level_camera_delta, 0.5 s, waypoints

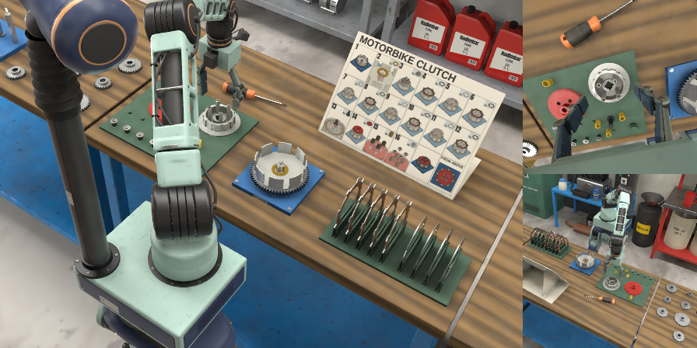R -63 1128 1371, 0 100 0, 84 0 -54, 100. Base. Camera 2113, 3 72 69, 100 -5 0

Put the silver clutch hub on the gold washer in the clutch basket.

R500510500500501500500 B500500500
